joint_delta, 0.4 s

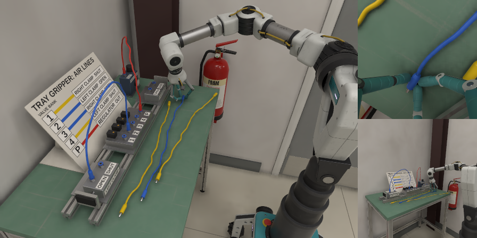R joints 103 40 -113 75 -96 90 -149, 608 -328 10, -5 -38 -92, 100 5 -8, 11, tips 0 -18 199, 6 4 196, -8 5 200. Torso joints 310. Camera 330 738 740, 21 -76 -62, -96 -27 1

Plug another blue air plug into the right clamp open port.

R493502497501496490503526t500531486i469481483m537478477
